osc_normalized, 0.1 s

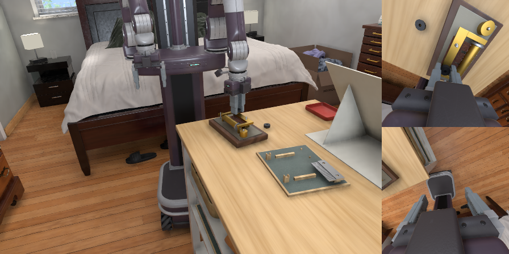R 336 -114 184, 0 0 -100, 0 -100 0, 94. L 412 213 79, -1 0 -100, 55 -84 0, 24. Base. Camera 1370 24 505, -89 0 -45, 4 100 -7

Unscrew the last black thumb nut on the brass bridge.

[0.000, 0.000, 0.000, 0.000, 0.000, 0.000, -1.00, 0.000, 0.000, 0.000, -0.002, 0.000, 0.333, 0.74, 0.000, 0.000, 0.000]
